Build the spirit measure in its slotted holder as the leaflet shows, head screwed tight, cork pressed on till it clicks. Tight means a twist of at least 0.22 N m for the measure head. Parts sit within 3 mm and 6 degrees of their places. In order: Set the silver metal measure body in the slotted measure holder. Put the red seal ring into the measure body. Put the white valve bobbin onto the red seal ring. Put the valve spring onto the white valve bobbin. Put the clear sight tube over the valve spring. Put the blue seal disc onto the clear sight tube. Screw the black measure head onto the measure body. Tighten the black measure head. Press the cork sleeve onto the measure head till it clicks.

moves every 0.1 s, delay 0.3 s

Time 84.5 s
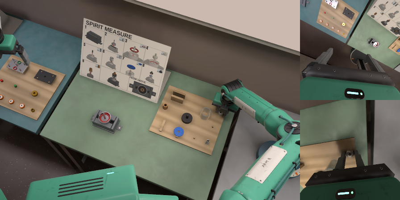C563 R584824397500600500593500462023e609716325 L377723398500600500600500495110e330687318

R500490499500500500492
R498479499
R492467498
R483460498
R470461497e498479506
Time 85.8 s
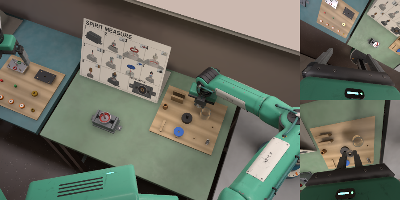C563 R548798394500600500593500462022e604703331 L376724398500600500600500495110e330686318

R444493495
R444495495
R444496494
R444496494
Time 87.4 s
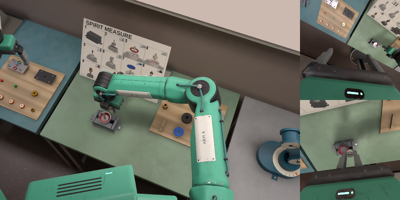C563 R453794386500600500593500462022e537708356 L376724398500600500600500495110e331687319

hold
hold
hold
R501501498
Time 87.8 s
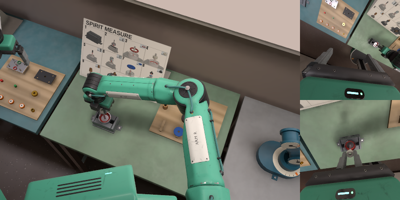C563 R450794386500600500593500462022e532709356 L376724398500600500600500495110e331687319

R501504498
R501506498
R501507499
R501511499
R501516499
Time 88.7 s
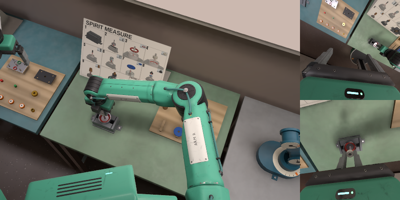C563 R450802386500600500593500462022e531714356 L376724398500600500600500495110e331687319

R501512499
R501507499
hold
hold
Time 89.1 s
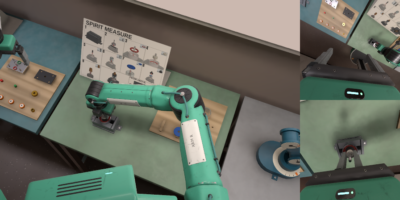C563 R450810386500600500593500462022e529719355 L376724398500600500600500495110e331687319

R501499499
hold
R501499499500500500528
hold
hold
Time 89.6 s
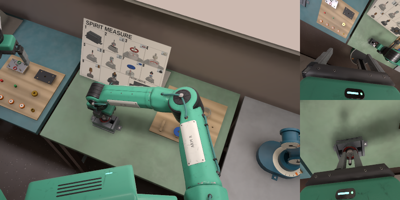C563 R450811386500600500593500462022e529719354 L376724398500600500600500495110e331687319

hold
R501497498
R501487498
R502475499
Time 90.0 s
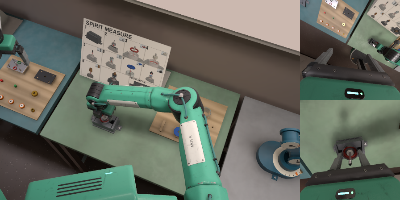C563 R450811386500600500593500462050e529719354 L376724398500600500600500495110e331687319

R505462499
R512457496
R529469492e531476502
R546487488e542484500
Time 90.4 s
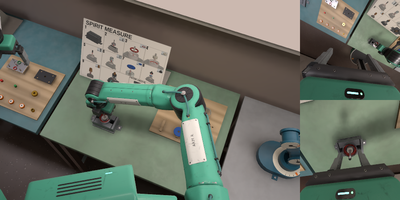C563 R450802386500600500593500462050e532713356 L376724398500600500600500495110e331687319

R555500486
R556505486
R555506486
R554507485
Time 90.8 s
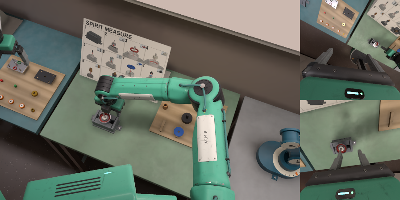C563 R469795381500600501593500462050e549705356 L376724398500600500600500495110e331687319

R554507485
R555507486
R555508486e544496481
R555508486
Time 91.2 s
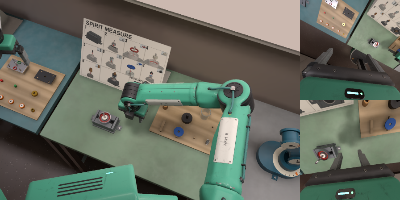C563 R489797377500600500593500462050e570704351 L376724398500600500600500495110e330687318

R555507486
R555507485
R555506485
R555506486
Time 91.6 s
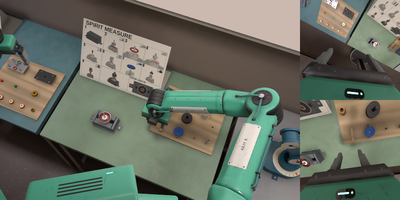C563 R515801371500600500593500462050e590703342 L376724398500600500600500495110e330686318

R555506486e534497469
R555506486e533496467
R555507486e530498466
R553508486e529498465
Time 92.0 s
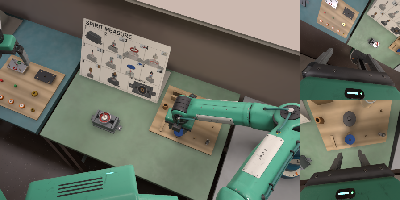C563 R535803366500600500593500462050e607702329 L376723398500600500600500495110e330686318

R548510487
R539512490
R525512494e508509486
R512513496e503514493
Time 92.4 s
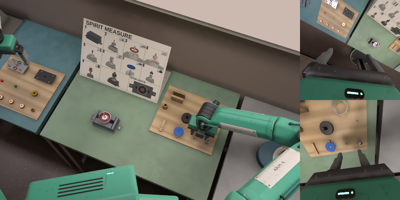C563 R557807361499600500593501462050e620702314 L377724398500600500600500495110e331687319

R503508498e501511497
hold
R500499499
hold
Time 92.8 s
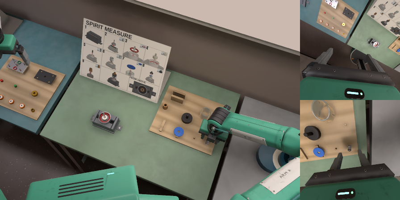C563 R564812359500600500593500462050e623706309 L377724398500600500600500495110e330686318

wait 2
R500507501500500500477
R500515502
R500518501
R500516500
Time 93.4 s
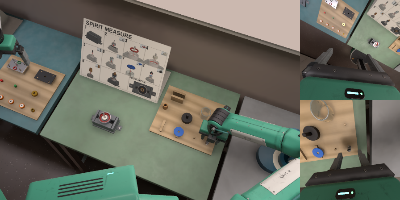C563 R564812359500600500593500462048e622706309 L377723398500600500600500495110e330686318

R500512499
R500508500
hold
hold
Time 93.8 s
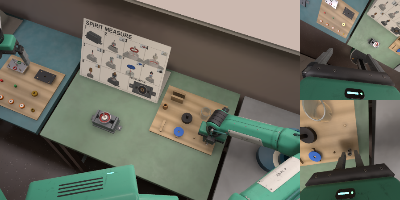C563 R564820360500600499593500462027e621710312 L377724398500600500600500495110e330686318

R500499499
hold
R500499499500500500482
hold
hold
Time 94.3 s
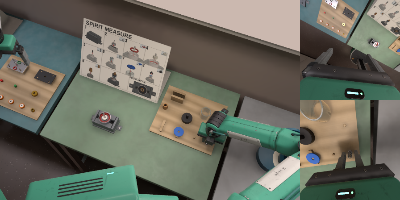C563 R564822360500600500593500462027e620710312 L376723398500600500600500495110e330686318

hold
R500498499
R500491499500500500496
R498482499500500500504
R487474502
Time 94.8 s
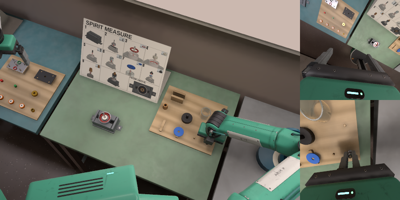C563 R564821360500600500593500462013e620710312 L377723398500600500600500495110e330686318

R475470505
R462473508e485490524
R455477510
R451481511
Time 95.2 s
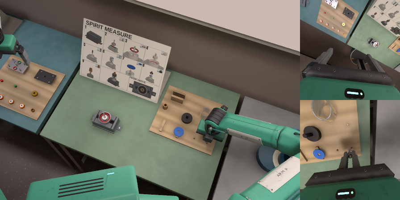C563 R559812361500600500593500462013e620707313 L377723398500600500600500495110e330686318

R450484511
R450487510
R450488510e466500533
R450489511e464499532
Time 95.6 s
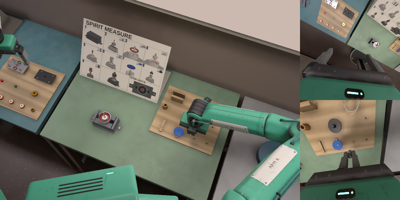C563 R536803367500600500593500462013e610705326 L376724398500600500600500495110e331686319

R449489511e461500531
R449490511e461501528
R449490511
R450492511
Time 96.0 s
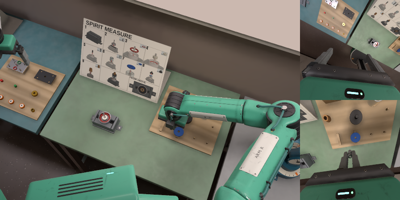C563 R518799371500600499593499462013e595705339 L376724398500600500600500495110e330686318

R450492511
R450492511
R450493510
R450494510
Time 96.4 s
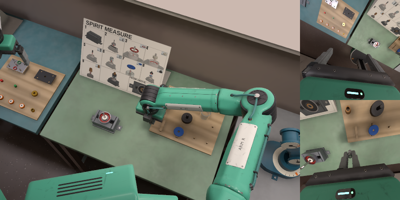C563 R496796376500600499593499462013e577706349 L376724398500600500600500495110e330686318

R450494511
R450494512
R450494511
R455495509
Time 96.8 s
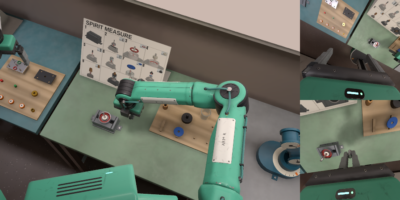C563 R474793381500600499593499462013e557708354 L376724398500600500600500495110e330686318

R462497507
R473498505
R483498503
R493498502
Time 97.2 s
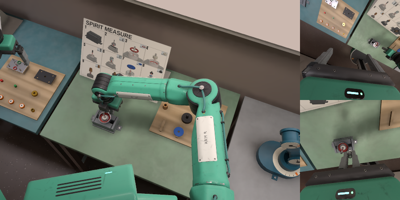C563 R453792385501600499593499462013e538710356 L376724398500600500600500495110e330686318

hold
hold
hold
R501501498
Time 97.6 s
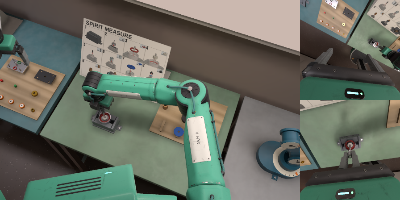C563 R450792386500600500593500462013e533710356 L376724398500600500600500495110e331686319

R501504498
R501506499
R501507499
R501511499
R501514499
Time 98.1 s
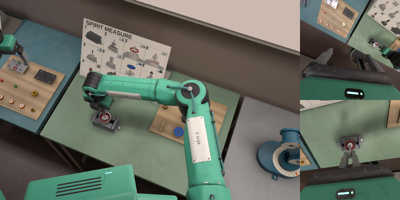C563 R450793386500600500593500462013e533711356 L376724398500600500600500495110e330686318

R501517499e495509498
R501518499e494509498
R501517498
R500515499
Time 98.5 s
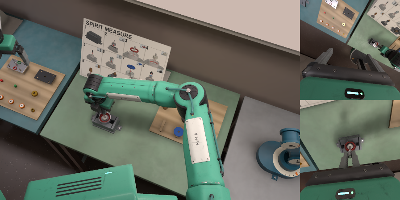C563 R450798386500600500593500462013e532714355 L376724398500600500600500495110e330686318

R501511499
R501506499
R501502498
R501500498
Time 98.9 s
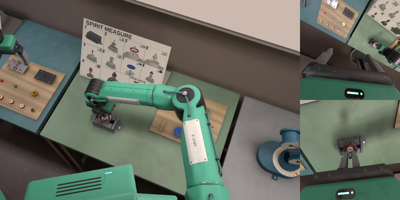C563 R450806386500600500593500462013e530718355 L376724398500600500600500495110e331686319

hold
hold
R501499499500500500540
R501499499500500500540
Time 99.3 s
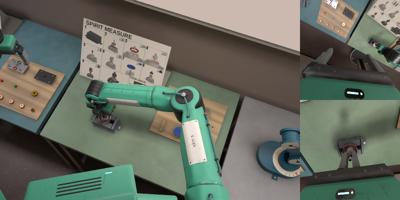C563 R450807386500600500593500462013e530718355 L376724398500600500600500495110e331686319

R501499499500500500532
hold
hold
hold
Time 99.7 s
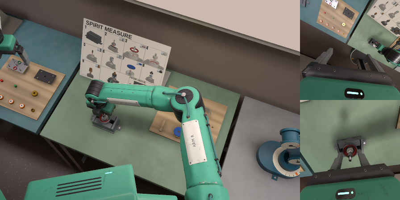C563 R450807386500600500593500462057e530718355 L376724398500600500600500495110e331686319

R501493498
R501482498
R506472500
R516466500
R529472501
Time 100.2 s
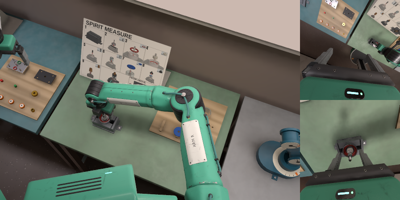C563 R450805386500600500593500462060e531717355 L376724398500600500600500495110e331686319

R543486502
R552499502
R555505502
R554506502
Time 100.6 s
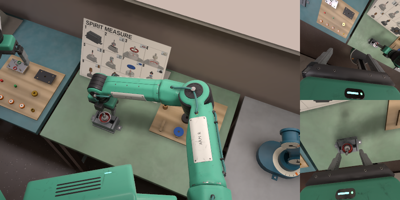C563 R458794387500600500593500462060e543709356 L376724398500600500600500495110e331686319

R554507502
R553507502
R554507501
R554507502e537497486
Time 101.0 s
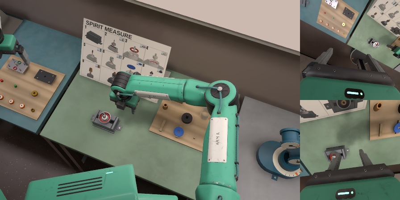C563 R480796388500600500593500462060e563709353 L376724398500600500600500495110e330686318

R554507502
R553506502
R553506502
R554506502
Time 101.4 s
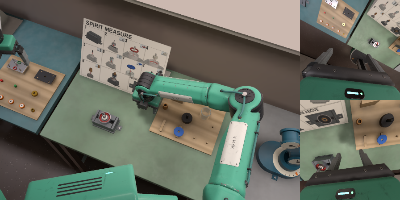C563 R506800390500600500593500462060e579708347 L376724398500600500600500495110e330687318

R554506502
R554506502
R554506502e525498481
R554506502
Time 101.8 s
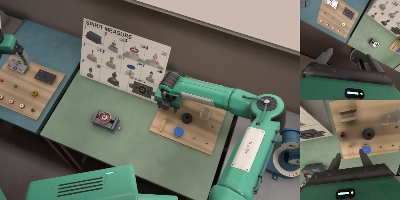C563 R525802391500600500593500462060e594708339 L376724398500600500600500495110e330687318

R553507502501501500500
R549509502
R543511501
R531512501
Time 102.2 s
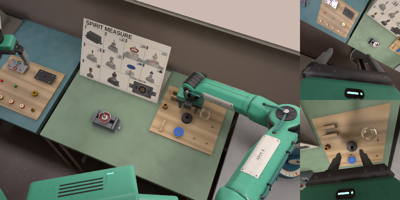C563 R548805393500600500593500462060e605708331 L376724398500600500600500495110e331687318

R517513501
R506510500
R502504499
hold
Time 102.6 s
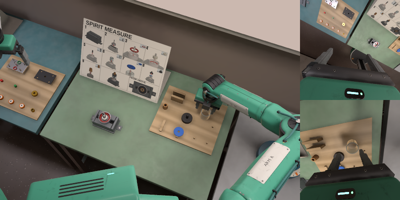C563 R564810394500600500592501462060e609711326 L377723398500600500600500495110e331687318

hold
R500499499
R500503499
R500510499
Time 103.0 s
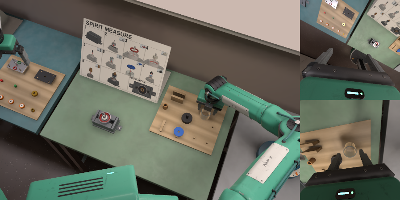C563 R564812394500600500592500462060e609711326 L376723398500600500600500495110e331687318

R500515499
R500516499
R501513499
R500508498
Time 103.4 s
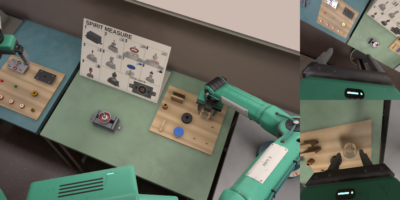C563 R564817394500600500592500462060e608714327 L376724398500600500600500495110e331687318

R500504499
hold
hold
R500499499
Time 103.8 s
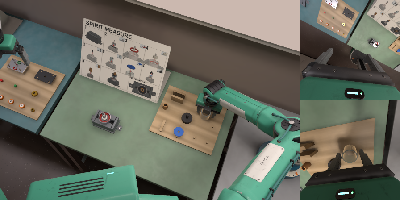C563 R565820394500600500592500462060e607716327 L376723398500600500600500495110e331687318

hold
R500499499500500500481
hold
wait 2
R500494498
